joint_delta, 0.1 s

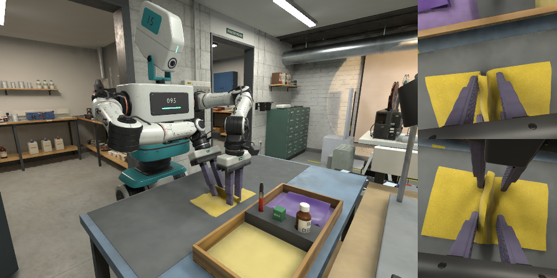R joints 77 15 -95 115 -133 94 103, 428 -7 20, 47 -1 -88, -4 -100 0, 32. L joints 96 3 -113 70 105 -72 -118, 504 -11 15, 0 0 -100, -3 -100 0, 33. Torso joints 372. Base. Camera 892 -532 364, -68 70 -20, 72 70 -1

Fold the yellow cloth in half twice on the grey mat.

R499497498492504499496495 L497501498500498503500495 B500500500
